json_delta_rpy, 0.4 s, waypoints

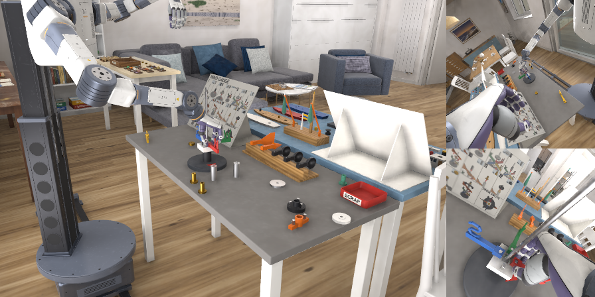R 597 -173 103, 0 10 -99, 90 43 4, 11, tips 15 32 124, 21 58 126, 4 57 125, -13 54 122, -28 53 109. L 421 400 513, -13 -5 -99, -38 93 0, 28, tips 15 -25 124, 21 -69 125, 4 -69 125, -13 -69 122, -28 -71 109. Base. Camera 584 -1531 598, 4 93 -36, 100 -4 0

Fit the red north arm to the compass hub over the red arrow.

{"right": {"position": {"x": -0.4, "y": -0.1, "z": -0.2}, "grip": 0.14, "thumb": {"thumb_x": 0.0, "thumb_y": -2.1, "thumb_z": 0.0}, "index": {"index_x": -0.1, "index_y": 2.1, "index_z": 0.0}, "middle": {"middle_x": -0.1, "middle_y": 2.1, "middle_z": 0.1}, "ring": {"ring_x": -0.1, "ring_y": 2.1, "ring_z": -0.1}, "little": {"little_x": 0.0, "little_y": 2.0, "little_z": 0.0}}, "left": {"position": {"x": -0.1, "y": -0.2, "z": 0.0}, "grip": 0.29, "thumb": {"thumb_x": -0.1, "thumb_y": 0.7, "thumb_z": 0.0}, "index": {"index_x": 0.0, "index_y": 0.2, "index_z": 0.0}, "little": {"little_x": 0.1, "little_y": -0.1, "little_z": 0.0}}, "base": {"forward": 0.1, "left": -0.2, "turn_left": 0.0}}
